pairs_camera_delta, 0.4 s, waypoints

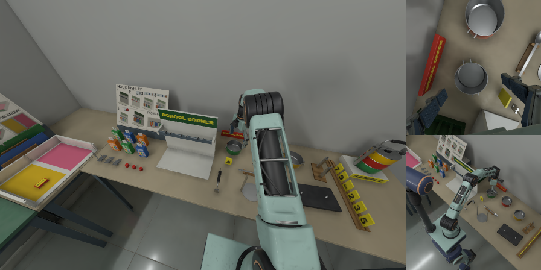R 224 33 885, 0 74 68, 37 63 -69, 132. Base. Camera 740, 0 -73 -69

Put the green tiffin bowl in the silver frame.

position x=-3 y=+16 z=+23 rotation rx=+1.0 ry=+1.6 rz=+1.5 | base forward=+0 left=+0 turn_left=+0.0
